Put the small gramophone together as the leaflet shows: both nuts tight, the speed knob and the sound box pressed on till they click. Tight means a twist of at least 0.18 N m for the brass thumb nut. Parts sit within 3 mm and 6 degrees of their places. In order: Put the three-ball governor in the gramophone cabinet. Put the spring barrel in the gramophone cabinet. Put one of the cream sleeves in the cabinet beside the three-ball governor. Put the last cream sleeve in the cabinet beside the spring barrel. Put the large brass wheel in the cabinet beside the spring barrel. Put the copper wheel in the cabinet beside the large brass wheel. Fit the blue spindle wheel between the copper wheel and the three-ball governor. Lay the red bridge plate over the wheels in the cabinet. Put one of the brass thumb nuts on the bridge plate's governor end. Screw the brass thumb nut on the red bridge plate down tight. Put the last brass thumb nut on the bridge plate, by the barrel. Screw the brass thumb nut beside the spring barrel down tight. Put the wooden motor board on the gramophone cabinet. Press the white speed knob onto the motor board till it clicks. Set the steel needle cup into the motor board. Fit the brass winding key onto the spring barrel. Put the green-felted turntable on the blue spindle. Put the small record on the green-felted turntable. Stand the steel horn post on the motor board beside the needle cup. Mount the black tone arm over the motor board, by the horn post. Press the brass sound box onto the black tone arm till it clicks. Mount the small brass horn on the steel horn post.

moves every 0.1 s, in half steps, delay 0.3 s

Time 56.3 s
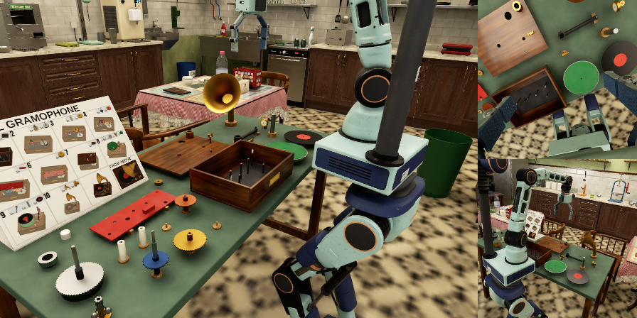C525 R515530549502600500569499573138e577457486

hold
R490504490502498501500
R475510475503498504500
R456516456504496505500
R441522441506492506500
R434526433506492506500
R434528433506492506500
R436526437507492508500
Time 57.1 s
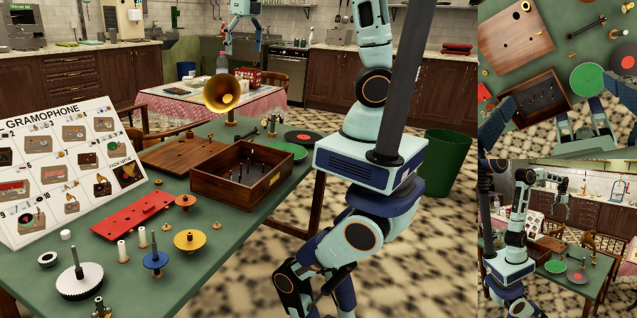C525 R508533542499600502567499575138e578457485

R437526435507492508500
R437524432507492508500
R436526434505492507500
R434528433505492507500
R435528436507492508500
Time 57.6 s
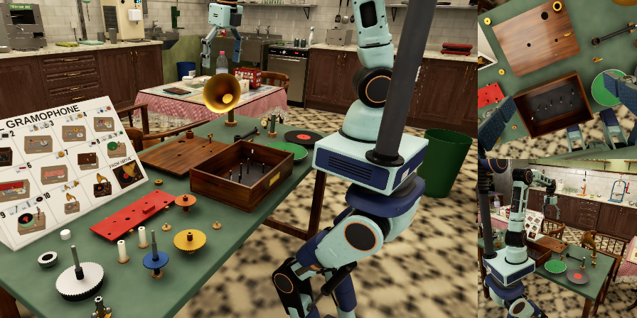C525 R490540523493599509561497579138e575457480

R437528435507492508500
R439530436505492507500
R438530437505492507500
R436530434507492508500
R434528433507492508500e461520468
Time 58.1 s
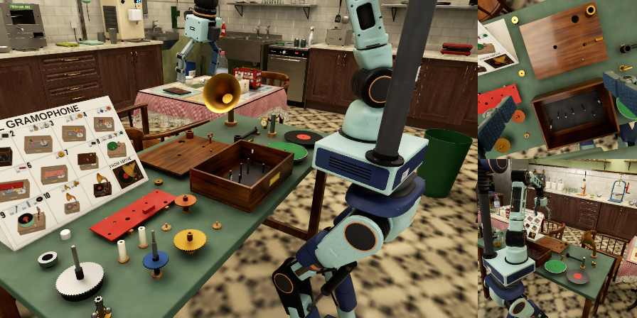C525 R472548505486598514555496583138e568460476

R432528436507490508500
R432528436507490508500
R434530433506492510500
R437528432504492509500
R437528432505492507500
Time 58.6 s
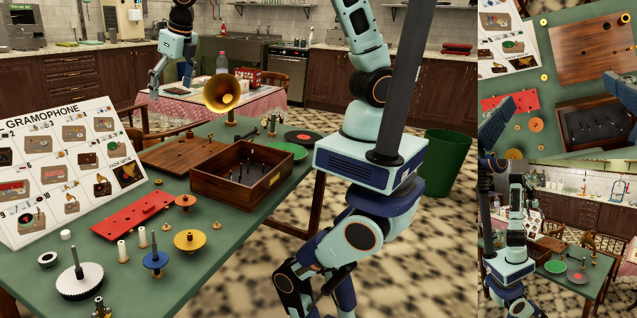C525 R454556487479596519548493587138e556465469

R437526435507492508500
R436526434507492508500
R436526434507492508500
R434528433507492508500
R435526431507492508500
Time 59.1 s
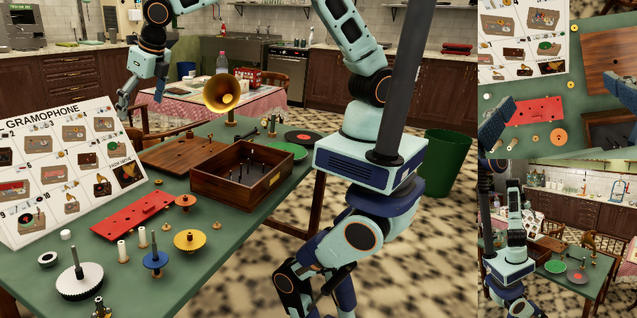C525 R436564468471593523542491590138e543475460

R438524433506490510500
R436524437506490510500
R436524437505492507500
R444524447505494507500
R463516467503494506500
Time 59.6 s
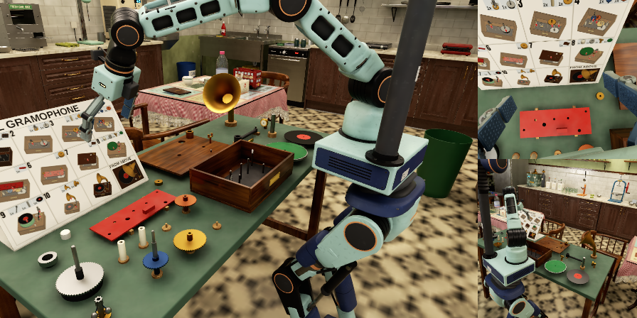C525 R419571450463589527536487592138e531492449

R480506482
hold
R498502499
hold
R500500500500500500460
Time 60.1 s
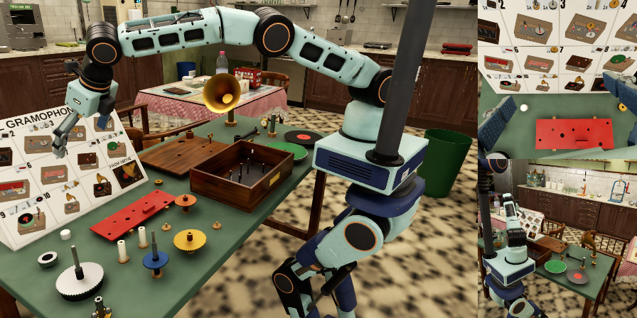C525 R408576439459587528533486593138e523510444

R496502503502500501460
R490508506501500503460
R484514509501500503460
R479518514501500503460
R478520516503500504460
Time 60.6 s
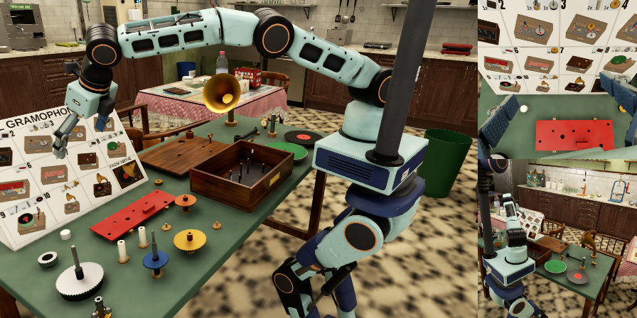C525 R407576439458586528532485593126e522510444

R479518514503498504460
R477518513503498504460
R476520515501500503464
R476520515501500503500
R477520513502500505500
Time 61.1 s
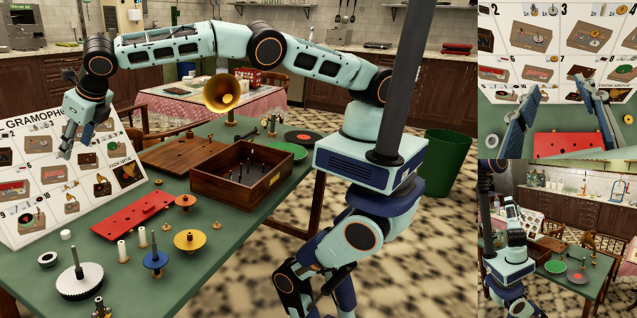C525 R402581443455585529532485593054e519517446

R483516511
R489510508501500503500
R494506503
hold
hold
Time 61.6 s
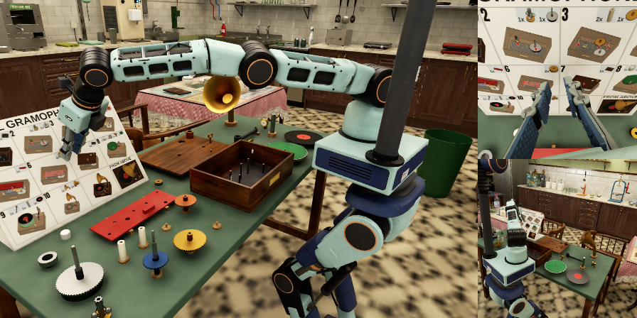C525 R396586447453583530533484593026e516529448

R500500500
hold
R500500500500500500515
R514500496499500497500
R535498489497500494500
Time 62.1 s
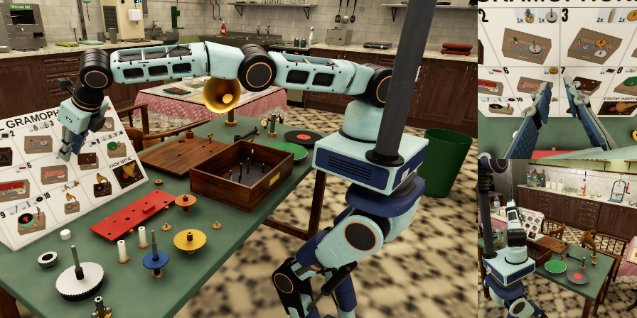C525 R396586447453583530533485593026e515530449

R560492482494500490500
R583494476492500485500
R595494476489500483500
R597494475490500481500
R596494474490502481500
